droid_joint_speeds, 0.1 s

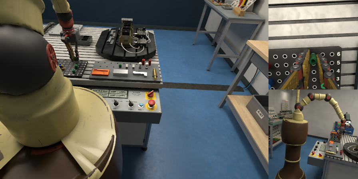R joints -2 44 30 66 0 39 15, 714 23 948, 0 0 -100, -23 -97 0, 16. Torso joints 410. Base. Camera -250 -154 1505, 72 -18 -67, -21 -98 4

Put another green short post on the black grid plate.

[0.00, 0.02, 0.00, -0.01, 0.00, -0.02, 0.00, 1.00, 0.000, 0.000, 0.000, 0.00]
